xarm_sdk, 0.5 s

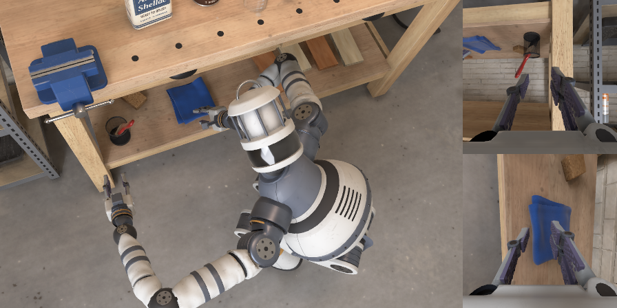R 502 -238 69, 66 -18 -73, 55 -56 62, 38. L 635 164 212, 58 -69 -43, 77 64 -1, 40. Camera 210 491 1664, 7 -37 -93, -92 -39 8
right.set_servo_cartesian([501.8, -237.5, 68.8, 139.8, -15.8, 57.2])
right.set_gripper_position(271)
left.set_servo_cartesian([635.2, 164.5, 211.6, -179.3, 64.5, 130.7])
left.set_gripper_position(283)

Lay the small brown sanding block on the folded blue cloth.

right.set_servo_cartesian([513.4, -232.0, 103.1, 152.7, -28.3, 34.6])
